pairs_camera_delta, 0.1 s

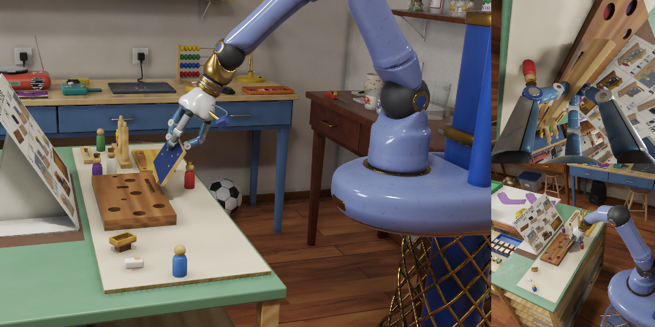R -168 -42 1453, -52 84 16, -81 -43 -40, 3, tips 0 -14 146, 4 5 146, -6 5 146. Base. Camera 521, 4 -96 -29

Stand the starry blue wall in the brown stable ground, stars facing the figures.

position x=-1 y=-8 z=-3 rotation rx=+1.4 ry=+1.0 rz=-3.2 grip=+15 thumb thumb_x=+0 thumb_y=+20 thumb_z=-12 index index_x=-25 index_y=-17 index_z=-22 middle middle_x=+25 middle_y=-16 middle_z=-21 | base forward=+0 left=+0 turn_left=+0.0
